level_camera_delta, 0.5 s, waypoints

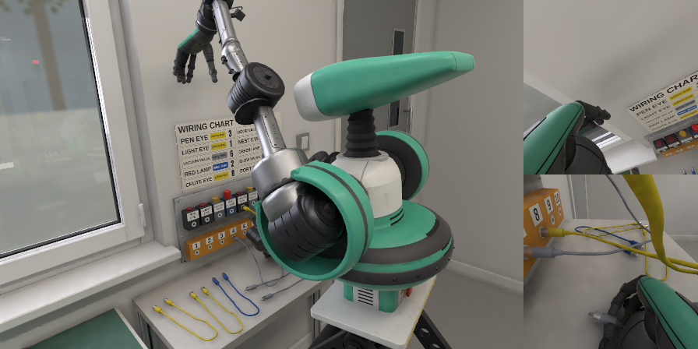R 18 663 1167, -18 84 50, 94 0 34, 2, tips 18 34 106, 19 57 109, 7 45 64, -10 43 57, -22 42 51. L -177 -24 983, -2 100 2, 79 3 -61, 96, tips 15 12 123, 21 -106 124, 4 -106 125, -13 -107 122, -28 -104 102. Base. Camera 666, -1 27 96, 100 5 0

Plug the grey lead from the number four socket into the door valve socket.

R490490446498487502498t501508497i501492496m500500499r500501499l500500500 L500500500 B500500500
